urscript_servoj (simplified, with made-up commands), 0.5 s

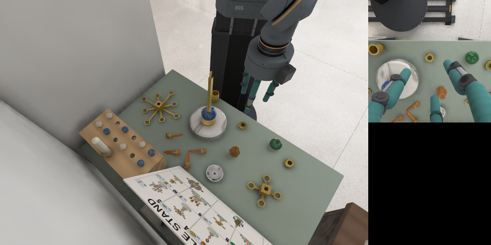R joints -62 80 33 137 -3 12 -34, 380 58 176, -1 0 -100, -23 97 0, 66. Torso joints 874. Base. Camera 792 -32 706, -48 -17 -86, -21 97 -7
servoj([-1.0751, 1.3889, 0.5695, 2.3921, -0.0571, 0.2176, -0.5985])
rq_move(123)
set_torso([0.874])
set_base([0.000, 0.000, 0.0000])

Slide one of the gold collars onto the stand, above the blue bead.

servoj([-1.1114, 1.4293, 0.8600, 2.3284, 0.0135, -0.0505, -0.5387])
set_base([0.000, 0.000, 0.0003])
